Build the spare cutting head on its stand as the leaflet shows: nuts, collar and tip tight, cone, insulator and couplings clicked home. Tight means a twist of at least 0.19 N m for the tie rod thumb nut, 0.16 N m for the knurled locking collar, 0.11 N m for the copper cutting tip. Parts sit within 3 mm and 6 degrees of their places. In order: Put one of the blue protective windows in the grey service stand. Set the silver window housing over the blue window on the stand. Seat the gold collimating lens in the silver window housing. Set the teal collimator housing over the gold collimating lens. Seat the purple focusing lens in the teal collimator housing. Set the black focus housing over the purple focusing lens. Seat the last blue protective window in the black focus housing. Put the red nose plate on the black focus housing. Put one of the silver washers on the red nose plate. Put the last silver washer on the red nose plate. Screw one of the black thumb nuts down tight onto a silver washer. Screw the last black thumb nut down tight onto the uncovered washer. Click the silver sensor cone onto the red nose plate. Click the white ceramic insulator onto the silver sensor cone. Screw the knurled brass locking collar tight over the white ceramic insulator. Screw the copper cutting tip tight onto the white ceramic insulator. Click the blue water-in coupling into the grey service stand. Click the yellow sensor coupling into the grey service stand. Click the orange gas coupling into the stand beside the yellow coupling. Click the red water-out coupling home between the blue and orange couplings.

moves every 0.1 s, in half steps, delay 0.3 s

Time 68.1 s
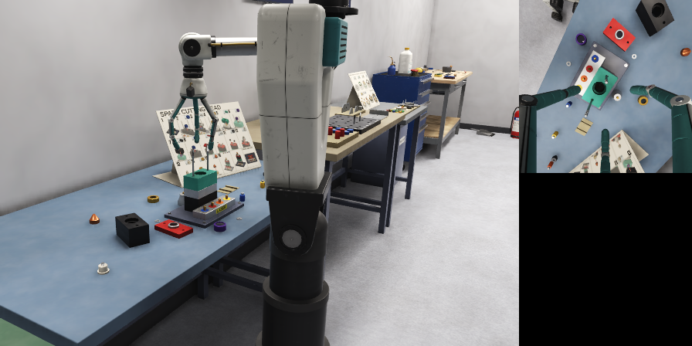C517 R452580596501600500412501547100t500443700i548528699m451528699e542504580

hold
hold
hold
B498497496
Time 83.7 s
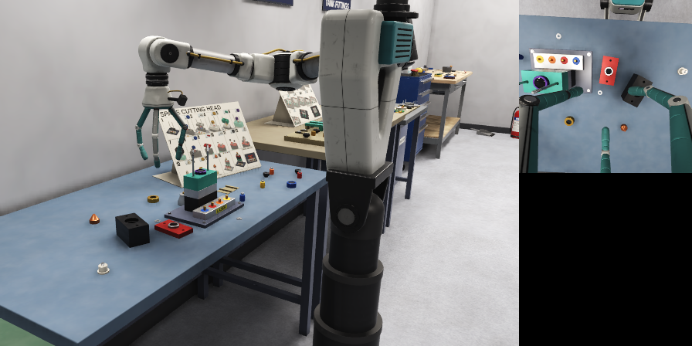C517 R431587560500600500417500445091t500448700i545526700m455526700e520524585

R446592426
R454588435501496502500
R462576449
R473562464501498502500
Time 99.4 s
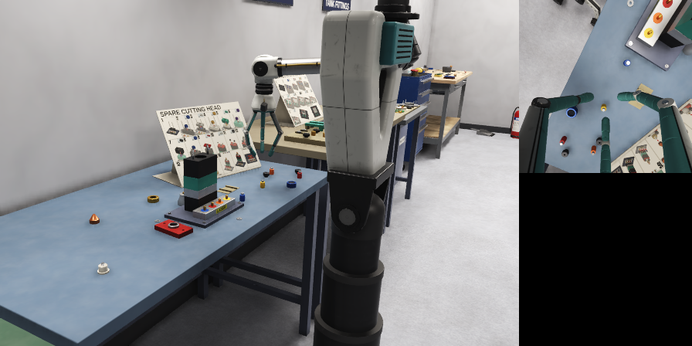C517 R506600640500600500413500550049t500469699i527516699m473516699e588516599

R586572563
R576568554
R564564546
R549554533
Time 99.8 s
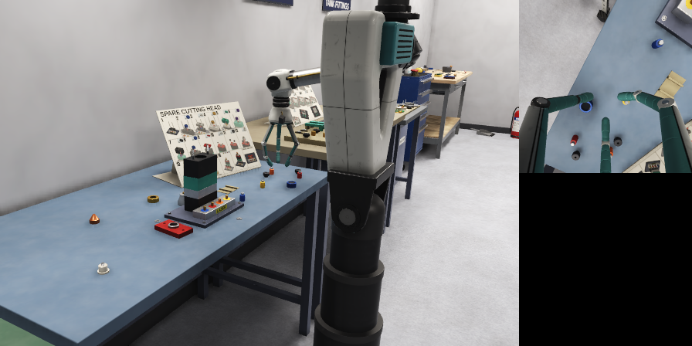C517 R522612651500600499413500549050t500469699i527516699m473516699e594517598

R536544521502498499500
R520526511
R511512504
hold
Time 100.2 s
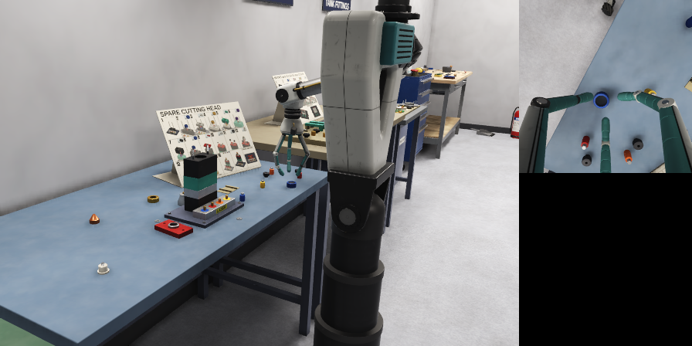C517 R532622659500600499413500549050t500468699i527516699m473516699e594519597

hold
hold
R501498497
R498512496
R498528496
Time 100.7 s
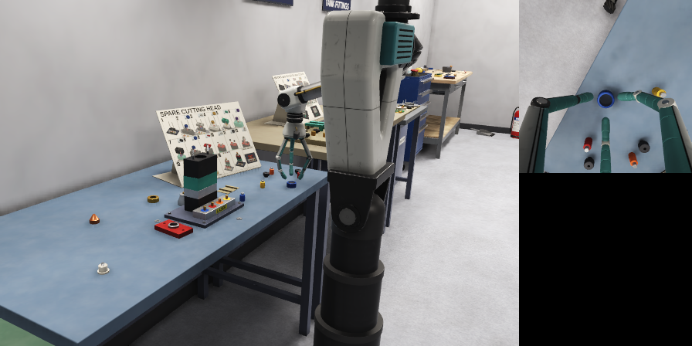C517 R533625660500600500412500548050t500468699i527516699m473516699e594520597

R498538496e478516501
R499536498
R499524498
hold
hold
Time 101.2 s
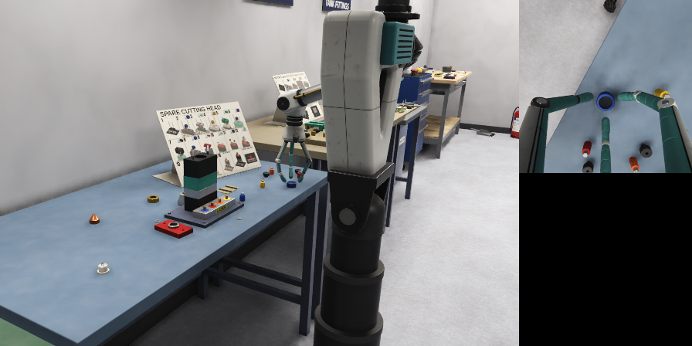C517 R533629660500600500412500548050t500468699i527516699m473516699e593522597

Rt500503500i498499500m501499500
Rt500505500i496498500m503498500
hold
Rt500505500i497498500m503498500
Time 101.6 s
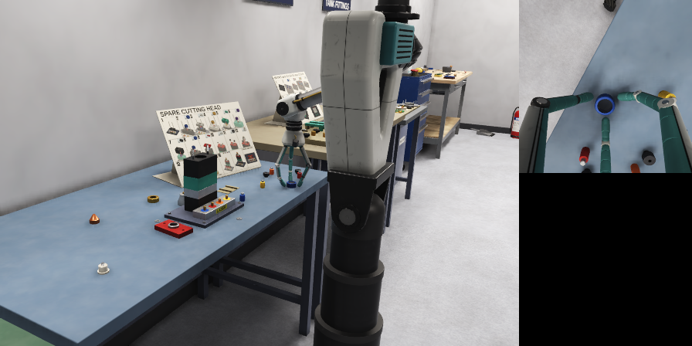C517 R533633660500600500412500548050t500468699i527516699m473516699e591523598

Rt500505500i497498500m503498500
Rt500505500i497498500m503498500
Rt500505500i497498500m503498500
Rt500505500i497498500m503498500
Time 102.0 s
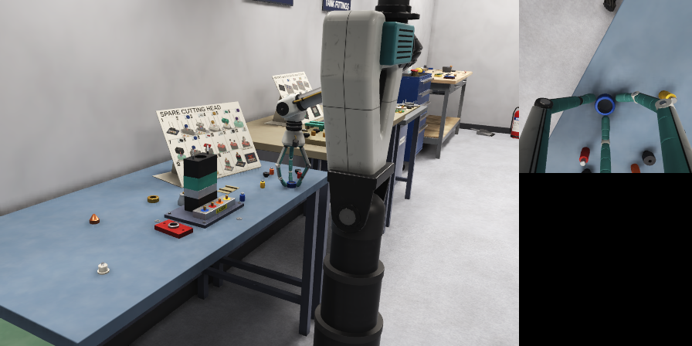C517 R533633660500600500412500548041t500474699i523514699m476514699e591523598

Rt500499500i501500500m503498500
Rt500503499i496497499m504497499
Rt500509497i489494497m511494497
Rt500511497i487493496m511494496
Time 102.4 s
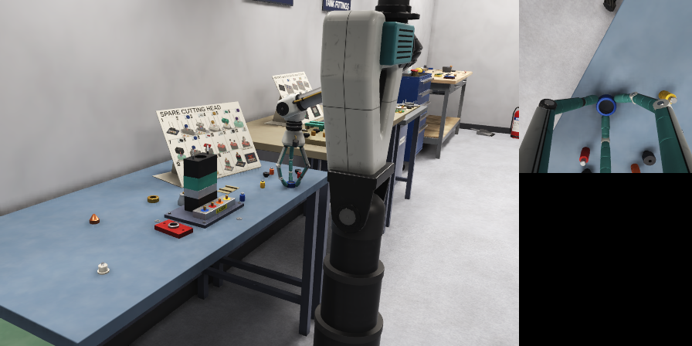C517 R533633660500600500412500548033t500479700i521512699m479512699e591523598

hold
Ri488493496m511493496
Rm512493496
Ri487492496
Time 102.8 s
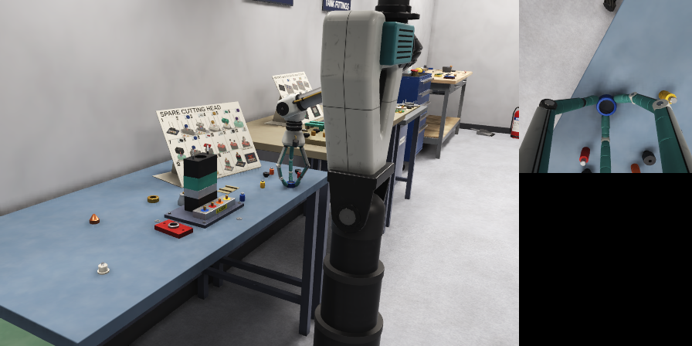C517 R533633661500600500412500548031t500480699i520512699m480512699e591523598

hold
Rt500510497m513493496
Ri486492496
R499484494m514493496
R493464490501496502500i485491495m514492495
R480438478501490502500t500511497m515492495
R459420461500480500500
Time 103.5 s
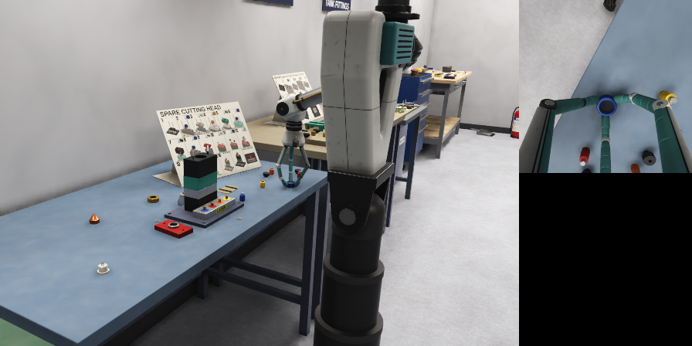C517 R533633660500600500412500548030t500481699i520512699m480512699e591523598

R441410445500472500500
R425406433500468500500i484491495m516492495
R417408425500464500500i483491494
R413410422500464500500t500512497i483490494m516491495
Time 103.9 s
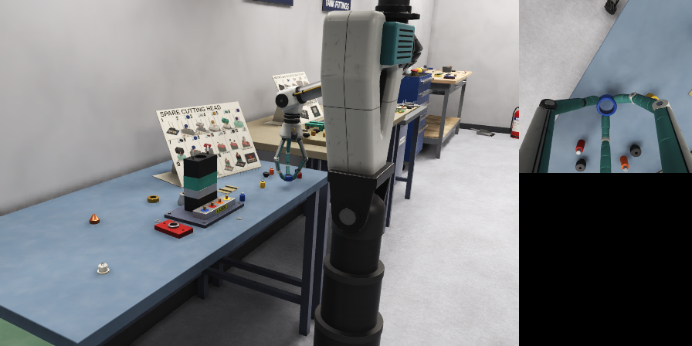C517 R529624657500600500409500542030t500481699i520512699m481512699e594520597

R411412421500464500500
R410414419500464500500
R409416418499464498500
R409416418499464498500e452494510
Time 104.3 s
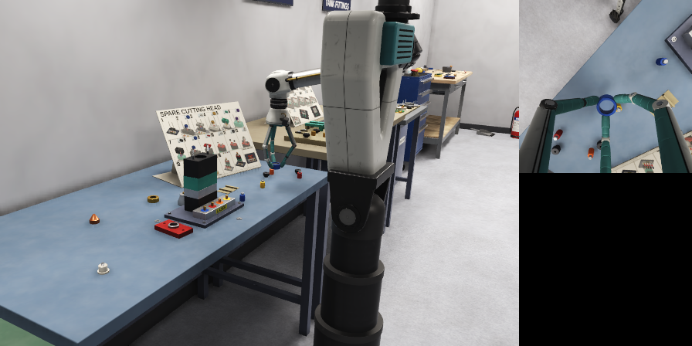C517 R516609646499600500403499524030t500481699i520512699m481512699e594517598

R407418418500464500500e446494511
R407418418500464500500e437496510
R407420416500462500500
R407422416500462500500
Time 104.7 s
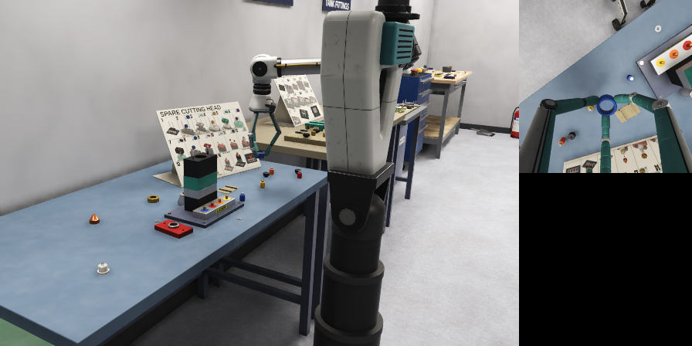C517 R501596633500600500400500504030t500481699i520512699m481512699e588517599

R406426415500464500500
R405432413500464500500
R402444410499464498500
R398458407500464500500
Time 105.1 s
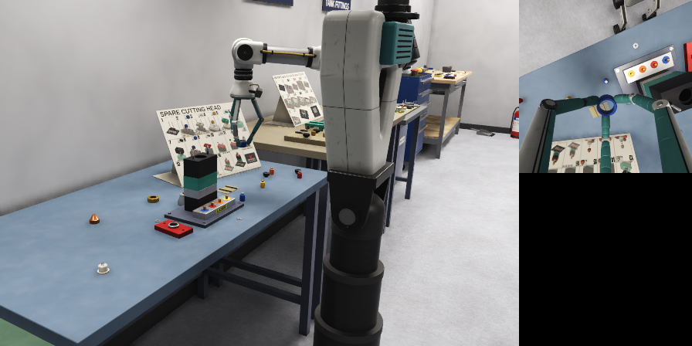C517 R486584620500600501401500483030t500481699i520512699m481512699e577516601

R401476408500466500500
R408492416500468500500e411506487
R426510430500474500500
R447526449500482500500
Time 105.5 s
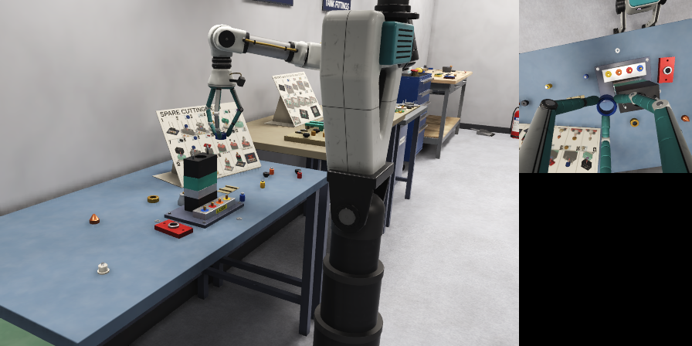C517 R469576606500600500407500463030t500481699i520512699m481512699e562517601

R468540468500488500500
R486548482
R494540492i482491493m517491494
R499526494
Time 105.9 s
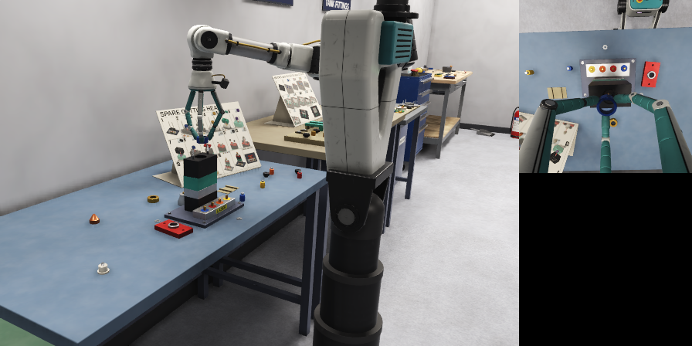C517 R458578595500600500413500451030t500481699i520512699m481512699e549518598

R501510497501500502500
hold
R501498497
hold
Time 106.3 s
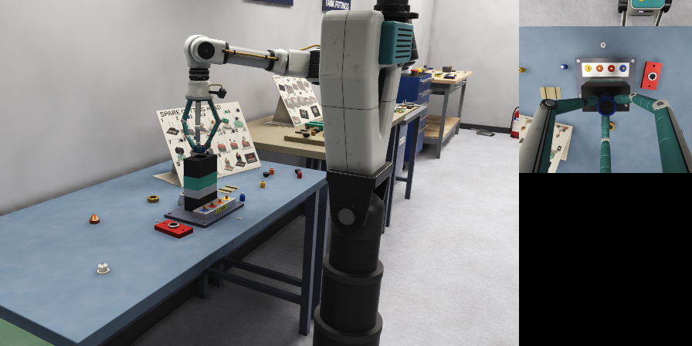C517 R456584594500600500414500449030t500481699i519512699m480512699e547521598

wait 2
R505502496
R507508497
R505514498
R503516497
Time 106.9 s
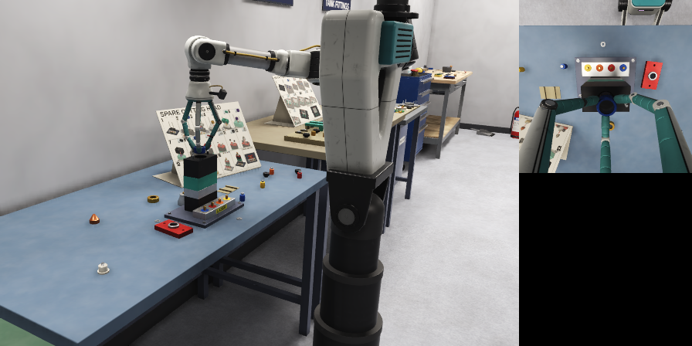C517 R456584594500600500414500449030t500481699i519512699m480512699e548521598

R503516497i483490494m518492494
R501516497
R501510497
R501504497
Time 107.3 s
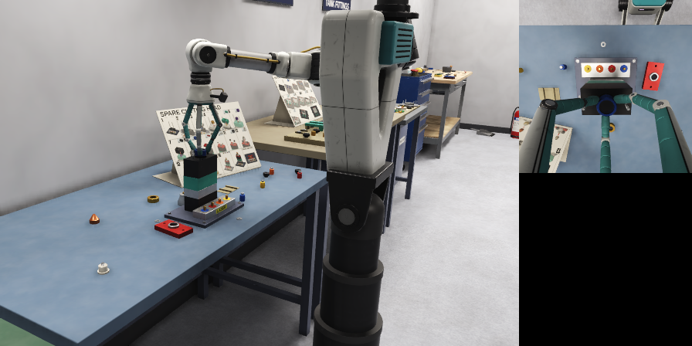C517 R457587594500600500414500449030t500481699i519512699m480512699e549522598

hold
hold
Rt500508497i487493496m513494496
Rt500503499i496498499m505498499
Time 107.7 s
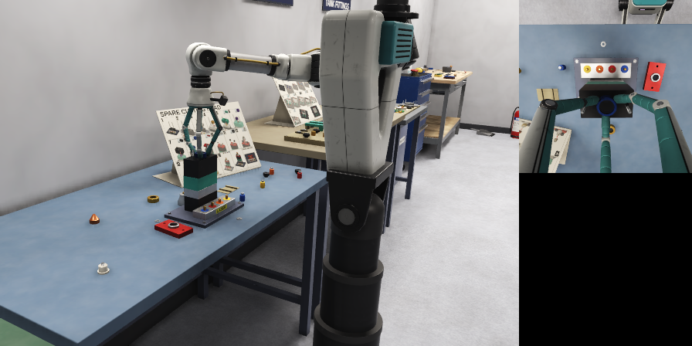C517 R457589594500600500414500449030t500481699i519512699m481512699e549523597

Rt500499500i501500500m499500500
Rt500499500i501501500m499501500
Rt500498500i501501500m498501500
Rt500498500i502501500m498501500
Rt500493500i505503500m495503500
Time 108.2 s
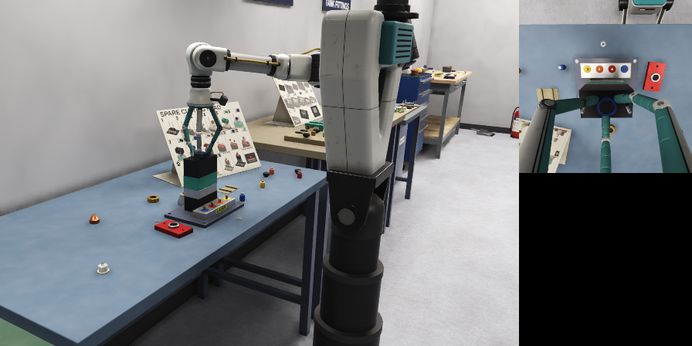C517 R457589594500600500414500449033t500480699i521512699m479512699e549523598

Rt500493500i506503500m495503500
Rm496502500
Ri503501500
R501494497i502501501m500499501
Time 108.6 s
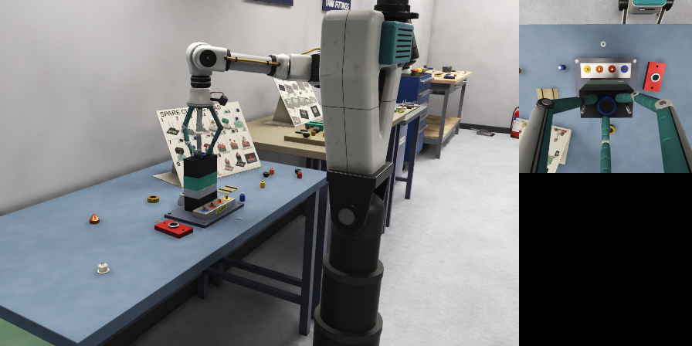C517 R457589594500600500414500449042t500475699i524514699m476514699e549523598

R501476497t500499500i502501501m501499500
R500454496t500495500i505503501m498501500
R500436491500498500500t500489501i508504500m492505500
R500432480t500485501i512507500m487507500
R498442455500492500500t500483500i514508500m485509500
